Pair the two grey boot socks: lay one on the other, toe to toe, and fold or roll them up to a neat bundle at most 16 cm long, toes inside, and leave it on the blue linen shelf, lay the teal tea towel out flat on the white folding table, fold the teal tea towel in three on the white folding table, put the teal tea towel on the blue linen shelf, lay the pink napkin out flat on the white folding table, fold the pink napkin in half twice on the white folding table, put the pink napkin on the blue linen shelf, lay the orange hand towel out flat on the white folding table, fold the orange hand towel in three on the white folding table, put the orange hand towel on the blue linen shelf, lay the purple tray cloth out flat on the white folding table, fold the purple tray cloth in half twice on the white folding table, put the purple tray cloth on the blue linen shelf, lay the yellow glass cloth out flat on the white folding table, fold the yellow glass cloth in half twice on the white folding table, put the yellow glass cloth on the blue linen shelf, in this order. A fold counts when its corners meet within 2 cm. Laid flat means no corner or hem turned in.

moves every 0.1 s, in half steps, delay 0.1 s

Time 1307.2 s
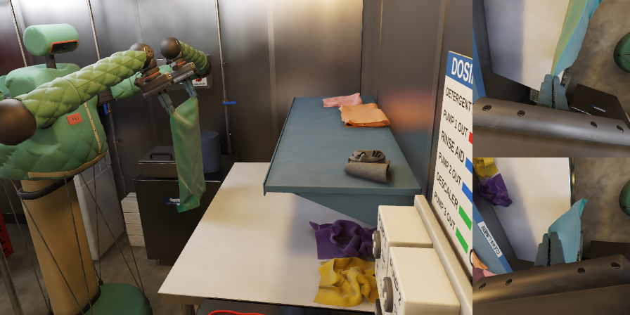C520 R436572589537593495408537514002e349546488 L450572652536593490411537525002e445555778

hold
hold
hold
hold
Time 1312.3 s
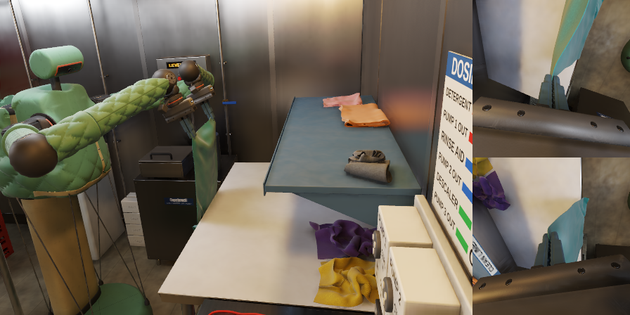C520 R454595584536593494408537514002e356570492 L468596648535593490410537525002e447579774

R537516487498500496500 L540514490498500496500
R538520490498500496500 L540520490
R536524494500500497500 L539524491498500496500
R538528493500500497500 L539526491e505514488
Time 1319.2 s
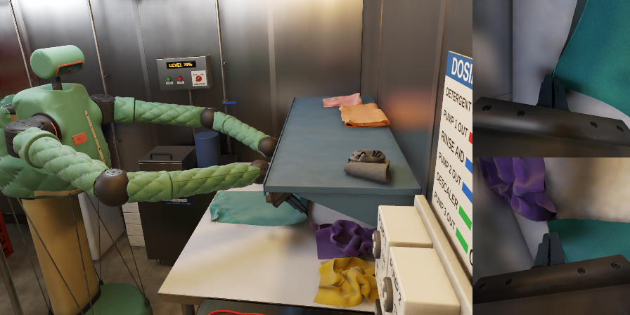C520 R550667564570570490430571511002e392611524 L563667628568570480432571519002e453616745

R510506498 L511506496500500497500
R505502497 L506502500
R501498498501500498500 L502500501
hold
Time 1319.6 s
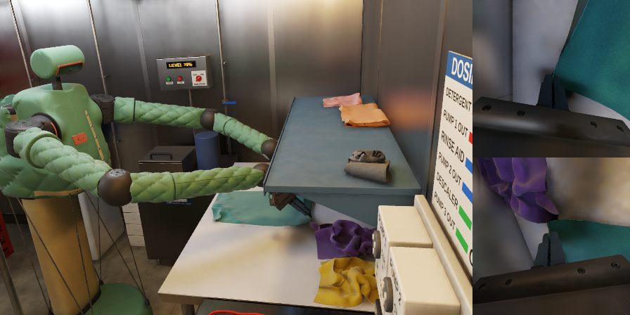C520 R552669564571569489431572510002e393612527 L565669628569569480433572519002e453617742

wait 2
R497498500
R494496500 L496494499
R492490501 L490490499
R486482501 L484484500
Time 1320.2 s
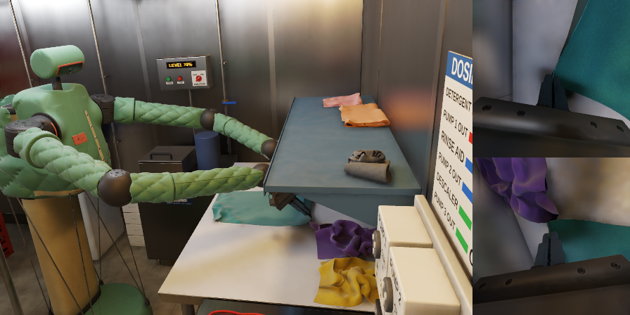C520 R552669564571569489432572510002e393612527 L565669628569569480433572519002e453617742

R476476503500500500500 L479476503
R469472502 L472470505
R465470504 L466468506
R462468504499500502500 L465468507e502492504
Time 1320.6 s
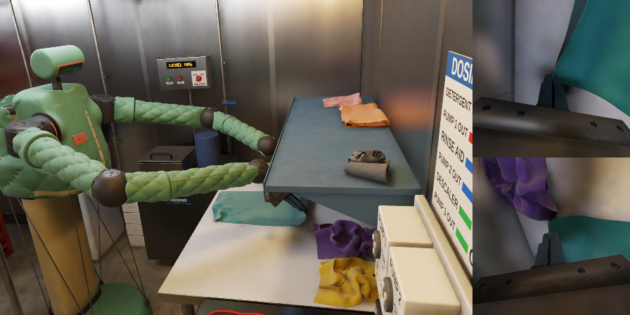C520 R547665565571569489432572510002e391611523 L561665628569569480433572519002e453616746

R464470506 L464470506
R464474506 L462472504
R462476504 L462474504
R459478507 L459476505
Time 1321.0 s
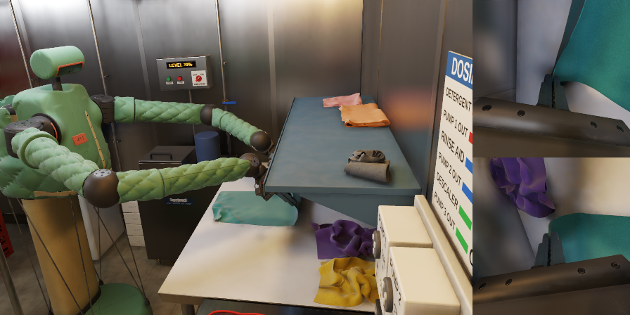C520 R540659566571570489431572510002e386608517 L553659630569569480433572519002e453613751

R458480509e492496491 L456478505
R458482509 L455480509
R457482508 L456482512
R457486508 L457490511
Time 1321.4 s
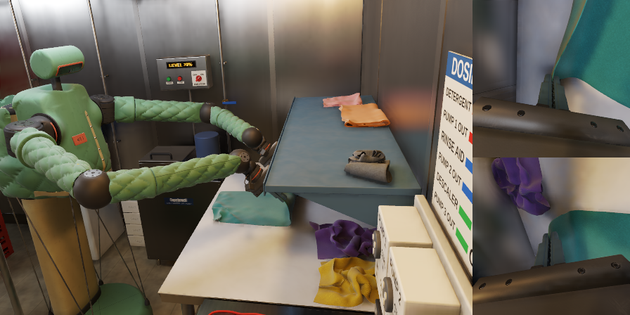C520 R531655567571570489431572510002e382606512 L544655632570569480434572519002e451612757

R457492508 L460496510e498502506
R455502506 L461502509
R455510509501500498500 L461506506498500499500
R458514509 L459512505
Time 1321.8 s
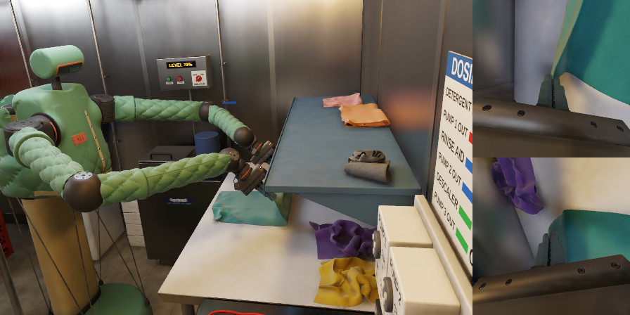C520 R522655569571570489431572510002e377605507 L536655633570569480434572519002e450612762

R458516509500500497500 L459516505
R459518507 L459516505
R464518506 L464516506500500497500
R467518508 L465520507
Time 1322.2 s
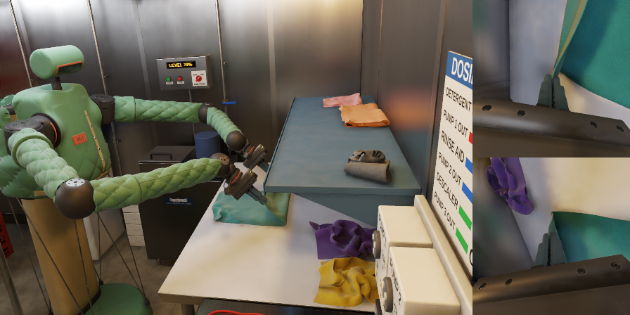C520 R513659571572569489432573510002e372609503 L527659635570569480434573518002e448615765

R464520509500500497500 L464524509
R462524507e491518495 L464526509e496516505
R464528506 L464528509500500497500
R468528507 L466528506
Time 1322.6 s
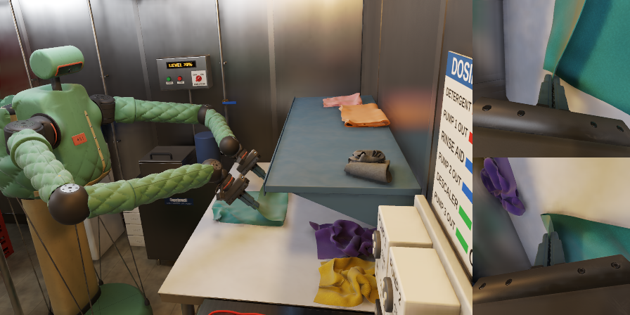C520 R506665572573568489433574510002e368611500 L520665636571568480435574518002e446618769

R471528507 L472528505
R479522506500500497500 L476524503
R483518504 L482518503498500499500
R487512502 L487510502
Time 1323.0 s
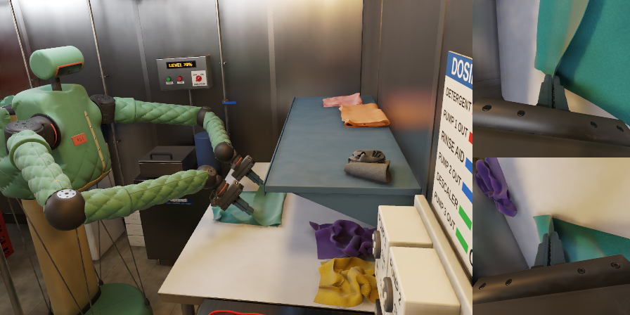C520 R501671574573567489433574510002e365615499 L514671637571567479435574518002e445621771

hold
hold
L497498500
hold
hold
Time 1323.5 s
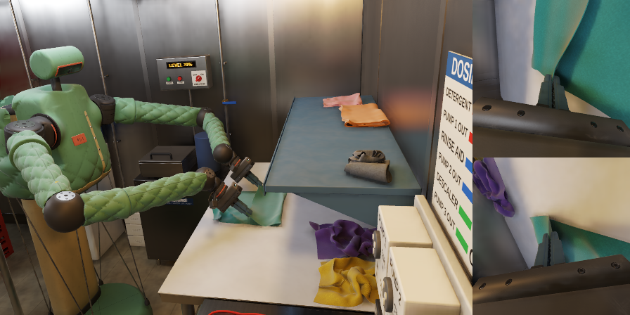C520 R500672574573567489434574510002e364616498 L513672637571567479435574518002e444622771

R496498502 L496498502
R493502505 L492502503
R489506507499502502500 L488506505502498501500
R488508508 L485510508
R487512510500502503500 L485510508
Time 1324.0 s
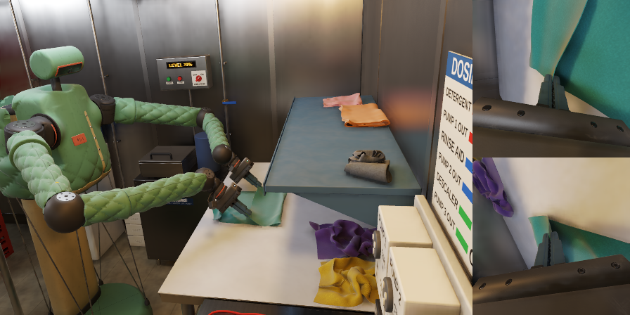C520 R499673574573568488433574510002e364617499 L512673638571567480435574518002e444623772

R484514510 L487512510502500501500
R484514510500502503500 L487512510500498503500
R485512508500504503500 L485510508500498503500
R489512507 L488510505
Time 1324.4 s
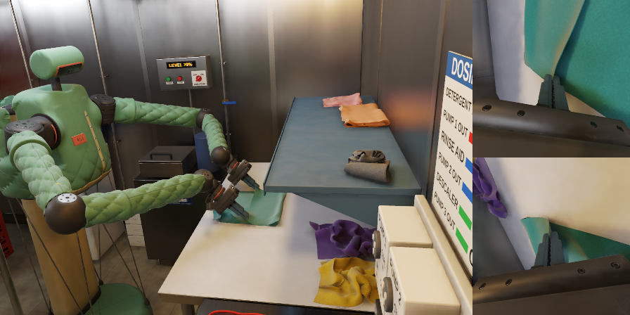C520 R496676576571569487432572511002e364619499 L510676640570569481434573518002e443624773

R492510503 L492508503
R497506500 L496506502
R498502499500500500514 L499504502500500500514e505500488
R501498498500500500507 L500500500500500500507
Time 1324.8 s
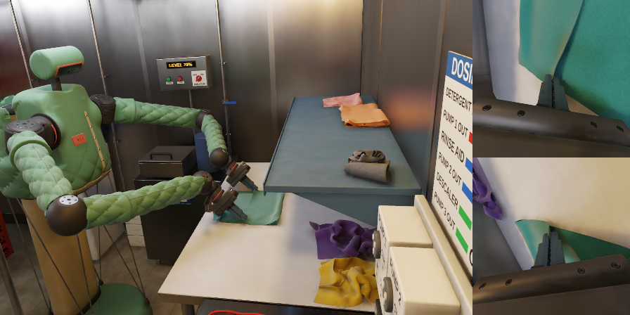C520 R495679577570570486431572512002e364620500 L508679641570569481433572518002e442625774

R504494498500500500517 L501492498500500500517
R507490498 L504488498
R507492498500500500518 L510488498500500500518
R506486500 L508488497
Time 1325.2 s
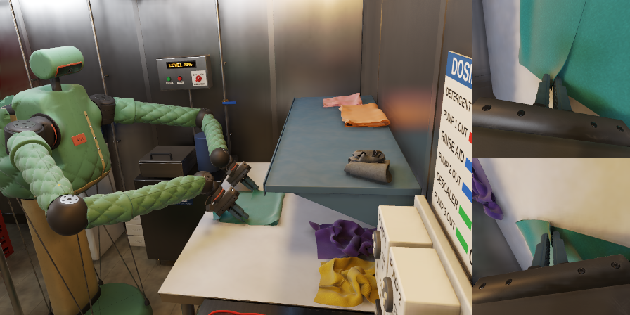C520 R496679577570570486431572512014e365620500 L509678641570569481433572518012e443624774

R503494500 L503496497
R499494502 L496494499
R492496503e508498506 L492494501
R482496506 L485494503
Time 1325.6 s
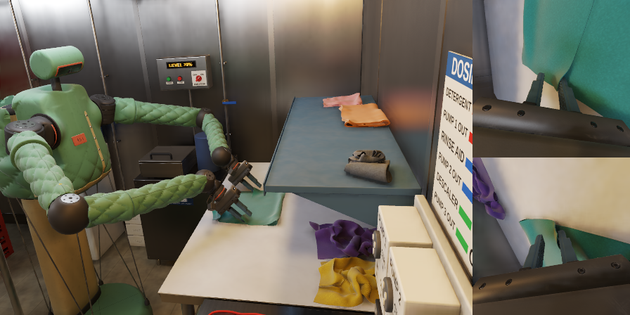C520 R497677577570570487431572512026e365619500 L510677640570569481433572518026e443624773

R476494506 L479494503
R475496505 L475496505
R476496503 L475498505
R478496505 L478500507
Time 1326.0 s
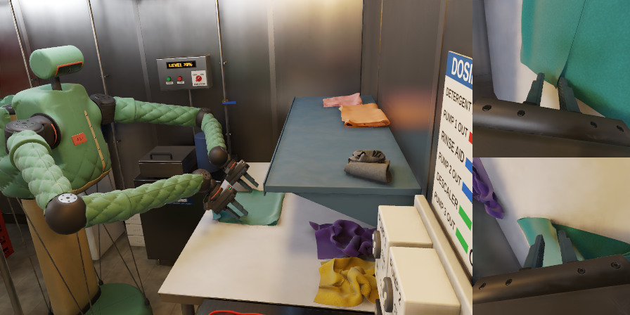C520 R493677578570570486431572512026e364619499 L506677641570569481433572518026e443624774

R479496503500500500503 L479498506500500500503
R480488504 L480488504
R480480504500500500510 L482478506500500500510
R480468502 L482466506
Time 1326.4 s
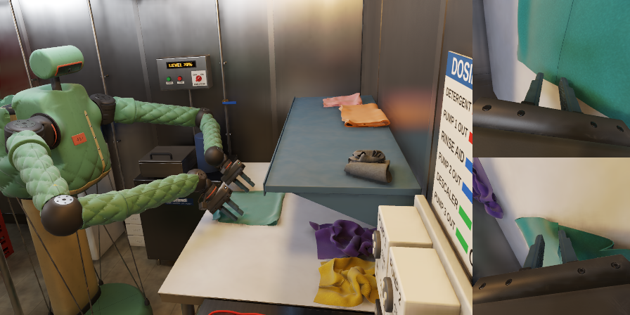C520 R489676579570570487431572512027e362619498 L502676642570569481433572518029e442624776

R479458503500500500507 L482456506500500500507
R482452503 L483452504
R485456503500500500503e503480497 L485454503500500500503
R489464501 L489462504
